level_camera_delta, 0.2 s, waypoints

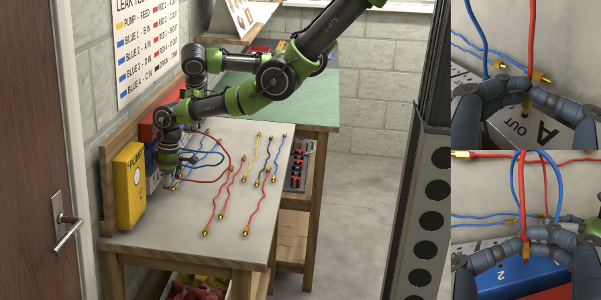R -91 596 1505, -6 96 -26, -11 -26 -96, 4, tips 0 -12 126, 12 9 131, -12 10 131. L -141 711 1424, 6 82 58, -19 58 -80, 2, tips 0 12 128, 12 -4 130, -12 -10 132. Base. Camera 1614, 1 40 92, 100 -2 0

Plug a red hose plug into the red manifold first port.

R499501500500500500496t500508495i500491494m500490494 L494497501500500501498t500488492i500509494m500513491 B500500500
